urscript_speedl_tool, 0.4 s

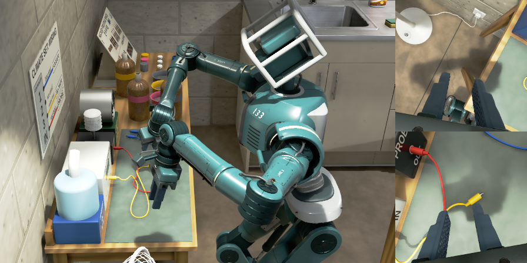R -155 1053 1667, -26 87 43, 86 0 51, 30. L -98 911 1174, -25 97 -8, -30 0 95, 30. Base. Camera 1162, 1 51 86, 100 -2 0

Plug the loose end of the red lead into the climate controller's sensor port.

speedl(in_tool([-0.137, 0.053, -0.071, -0.60, 0.01, 1.02]), a=5) # right
rq_move(184) # right
speedl(in_tool([0.000, 0.000, 0.000, 0.00, 0.00, 0.00]), a=5) # left
rq_move(185) # left
set_base([0.000, 0.000, 0.000])
